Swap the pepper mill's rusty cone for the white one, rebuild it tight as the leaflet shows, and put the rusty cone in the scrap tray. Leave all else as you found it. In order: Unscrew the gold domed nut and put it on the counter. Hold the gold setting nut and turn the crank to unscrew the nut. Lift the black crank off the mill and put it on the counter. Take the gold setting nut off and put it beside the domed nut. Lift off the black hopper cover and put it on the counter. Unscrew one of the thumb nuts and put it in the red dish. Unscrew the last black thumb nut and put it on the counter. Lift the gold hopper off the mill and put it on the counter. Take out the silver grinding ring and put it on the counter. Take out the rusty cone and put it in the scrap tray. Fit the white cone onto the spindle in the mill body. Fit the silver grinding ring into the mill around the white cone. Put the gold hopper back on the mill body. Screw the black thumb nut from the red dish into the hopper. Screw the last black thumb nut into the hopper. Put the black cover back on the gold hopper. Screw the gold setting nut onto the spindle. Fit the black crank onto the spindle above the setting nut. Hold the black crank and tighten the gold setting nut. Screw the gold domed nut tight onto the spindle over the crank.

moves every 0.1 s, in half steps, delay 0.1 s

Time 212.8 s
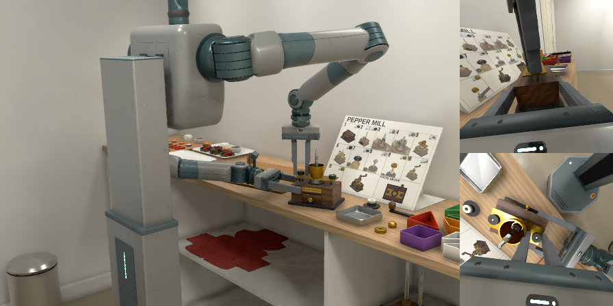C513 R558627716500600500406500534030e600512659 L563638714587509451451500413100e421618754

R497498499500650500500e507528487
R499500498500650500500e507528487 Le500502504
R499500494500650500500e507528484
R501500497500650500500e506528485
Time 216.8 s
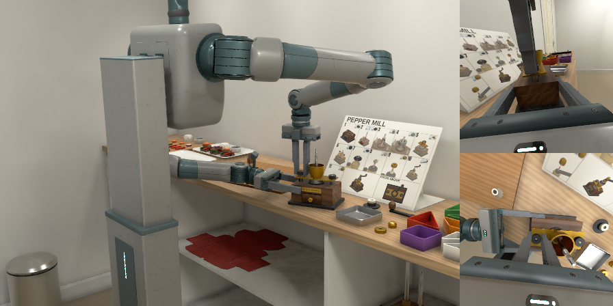C513 R559627717500600501589501455025e603531650 L563638714587509452451500413100e420618754

R499494489497348499500e499462514
R500496488497348499500e498462517 Le503502501
R503498489496350498500e497468515
R503498489498350497500e497468515 Le503502505
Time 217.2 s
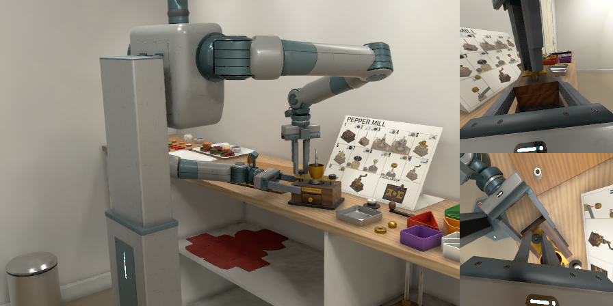C513 R558627717499600501597500524025e603526652 L563638714587509452451500413100e420618754

R505498488498350497500e495468516
R506498490498348497500e495468516
R507498492498348497500e495468516
R507498492498348497500e494470515
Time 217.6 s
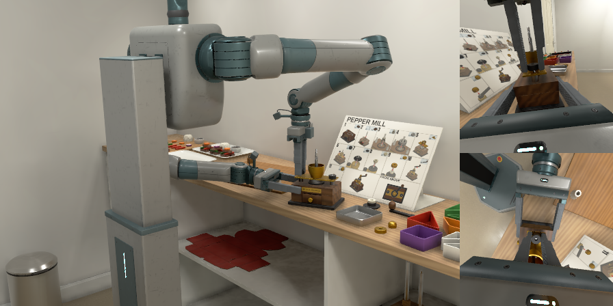C513 R557627717499600501541499591025e602521654 L563638714587509452451500413100e421618754

R508498493498350497500e494470517
R509496495498350497500e494470515
R509496495499350498500e493470516
R508496498501348497500e493472516
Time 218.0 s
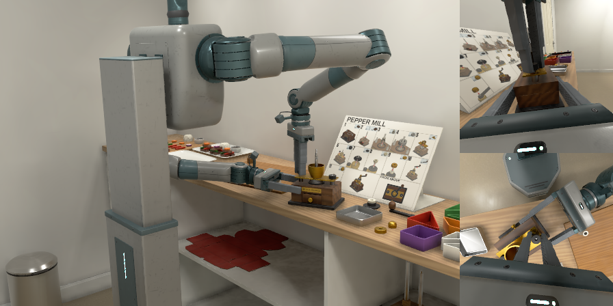C513 R558627716499600500462499592025e602517656 L563638714587509451451500413100e421618754

R508496498501348497500e493474513
R506496499501348497500e493472516
R506496499501350497500e491474517
R503496498501350497500e491474517
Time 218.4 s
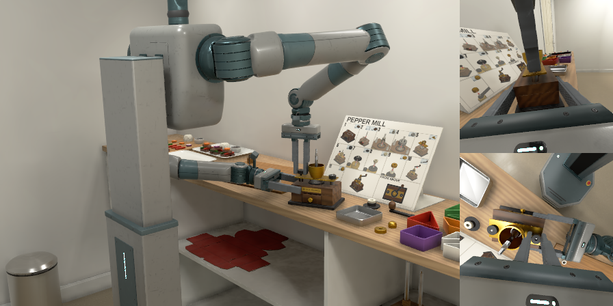C513 R558626716499600500411499545025e601513658 L563638714587509451451500413100e421618754

R502496499502356499500e492478514
R502498499502394499500
R500498500500438500500
hold
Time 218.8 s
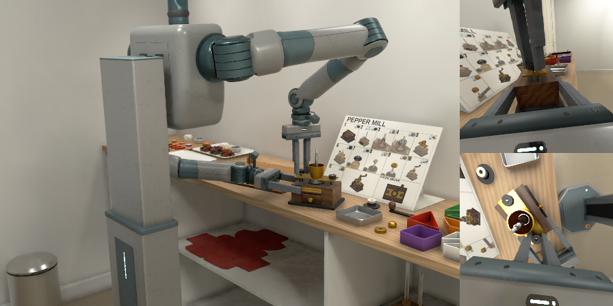C513 R559626716500600500404500471025e600509660 L563638714587509451451500413100e421618754

hold
hold
hold
R499494498
R499488498
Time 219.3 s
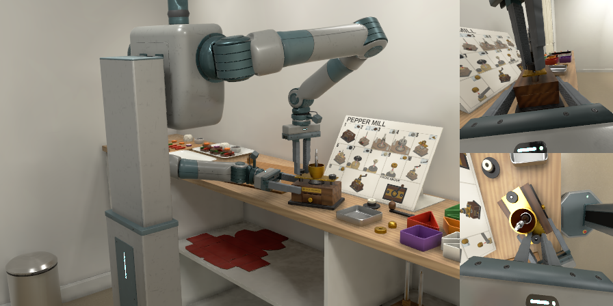C513 R559626716500600500408500461025e599509661 L563638714587509451451500413100e421618755

R499484498
R499484498
R499484498
R497484495500502500500
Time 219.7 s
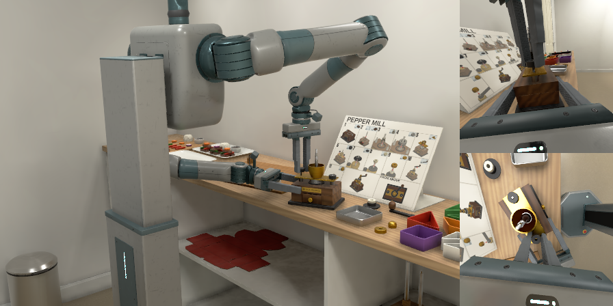C513 R559624716500600500408500461025e599507660 L563638714587509451451500413100e421618755

R488482479500516500500
R480480461500532500500
R472480447500544500500
R473480440500550500500
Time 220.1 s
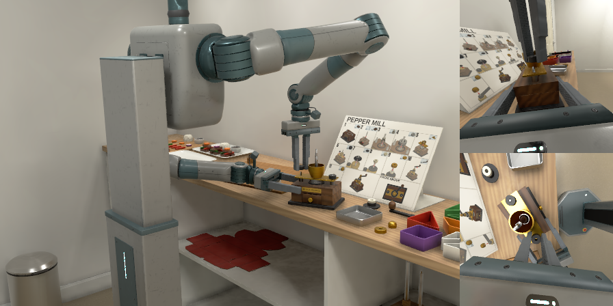C513 R558622714500600500407500464025e600506659 L563638714587509451451500413100e421618755

R488486431500552500500
R509490422500554500500e528514420
R524496413498554501500e533532396 Le502500499
R532500411498554501500e532534386
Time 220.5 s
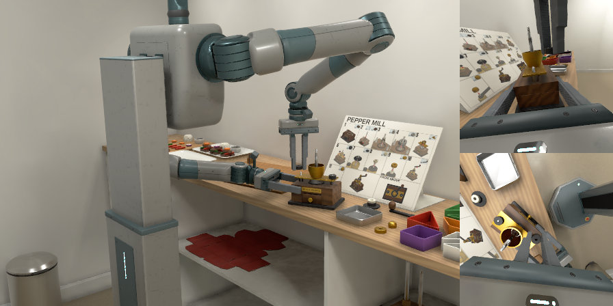C513 R555620705500600500400500490025e603505651 L563638714587509451451500413100e421618754

R550504419500552500500e525526385
R567506432500552500500e519516388
R583506444500554500500e515528381 Le502498496
R592508448500554500500e510534379
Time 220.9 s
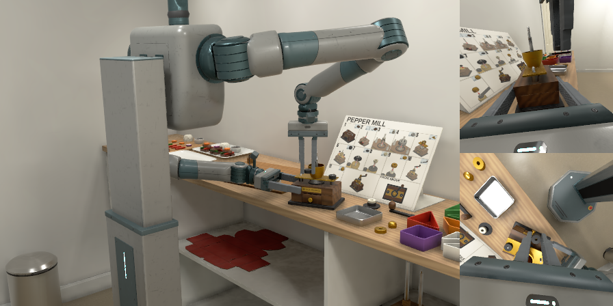C513 R561620692500600500402500519025e607510633 L563638714587509451451500413100e421618755

R598512442499554498500 Le501500502
R604514436499554498500
R609516433499552498500
R614516433499554498500
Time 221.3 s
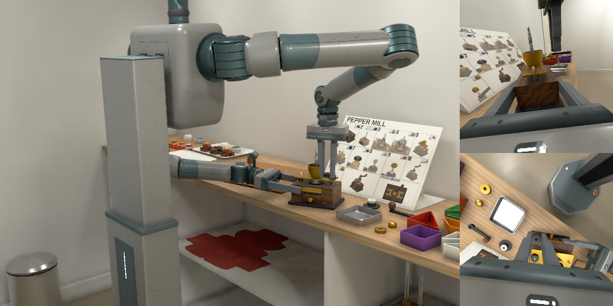C513 R578622682500600500413499550025e608514614 L563638714587509451451500413100e420618754

R617518434499554498500
R618518433499554498500
R618520433500552500500e486508430
R617520434499552498500e486508439
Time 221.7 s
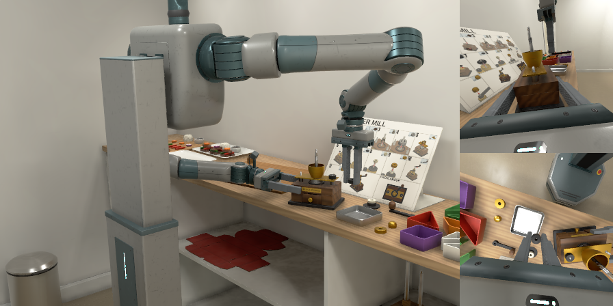C513 R596625671499600500432500573025e606516598 L563638714587509451451500413100e420618755

R616522437499552498500e489508451
R611522440499554498500e490512462
R592530451499554498500e493516476
R570538461501554497500e497520490
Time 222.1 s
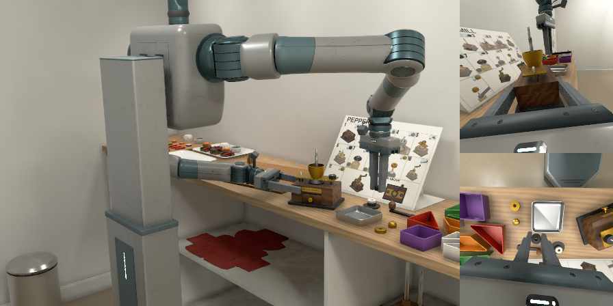C513 R614629661499600500455500589025e604518589 L563638714587509452451500413100e420618755

R552546470501554497500
R542548472499552498500
R540550473499552498500
R538550474499550498500
